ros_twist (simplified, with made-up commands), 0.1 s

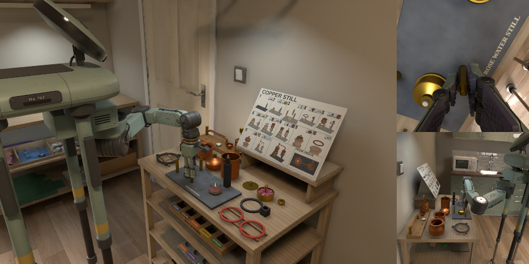R 530 -100 65, 0 -1 -100, -90 -43 0, 13. Base. Camera -121 -1011 715, 56 74 -38, 80 -61 0

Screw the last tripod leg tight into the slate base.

twist: {linear: {x: 0.000, y: 0.000, z: 0.000}, angular: {x: 0.00, y: 0.00, z: 0.00}}
gripper: {position: 0.028}
cmd_vel: {linear: {x: 0.000, y: 0.000}, angular: {z: 0.00}}
